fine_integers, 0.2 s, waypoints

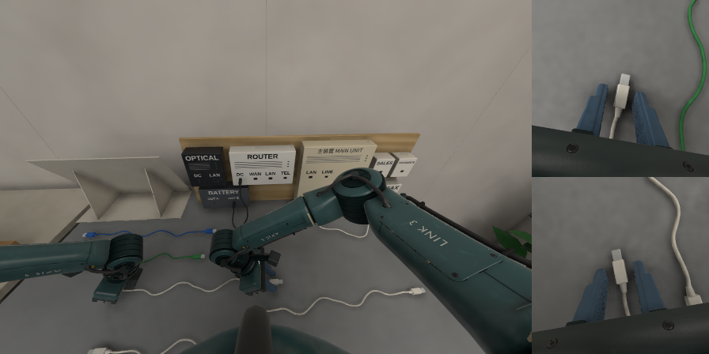R 344 -32 797, 0 -52 -85, -100 1 0, 30. L 342 400 797, -1 52 -85, 100 1 0, 30. Base. Camera 116 -4 1335, 80 -4 -60, -5 -100 0
34396,-3175,79670,19070,-19185,5380,2984,34184,39968,79675,-18971,-19176,-5355,2984,0,0,0

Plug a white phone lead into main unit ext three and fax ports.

34322,-3242,79580,19077,-19186,5386,2984,34215,39983,79637,-18992,-19179,-5366,2984,7,-13,0
